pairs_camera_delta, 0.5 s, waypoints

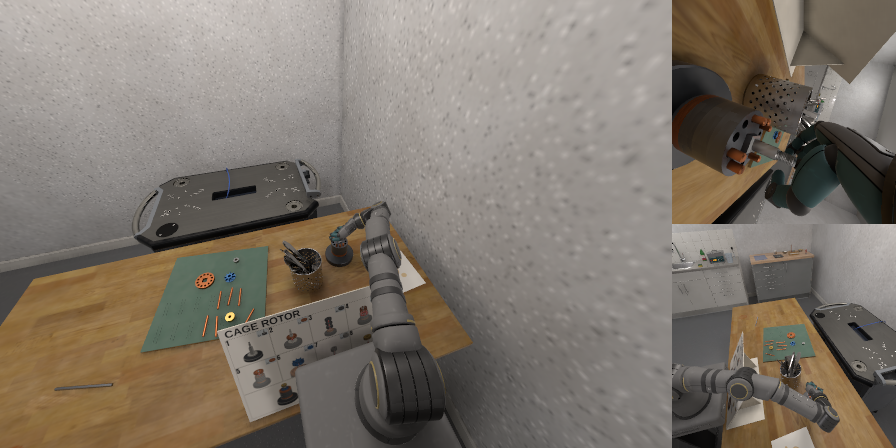R -15 39 923, -69 7 72, -56 59 -59, 7, tips 14 25 90, 15 53 92, 5 37 56. Base. Camera 817, 0 -71 -71

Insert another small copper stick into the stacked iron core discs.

position x=+0 y=-11 z=-11 rotation rx=+0.5 ry=+0.4 rz=+0.4 grip=+2 thumb thumb_x=+0 thumb_y=+0 thumb_z=+0 index index_x=+0 index_y=+1 index_z=+0 middle middle_x=+0 middle_y=+0 middle_z=+5 | base forward=+0 left=-1 turn_left=+0.0
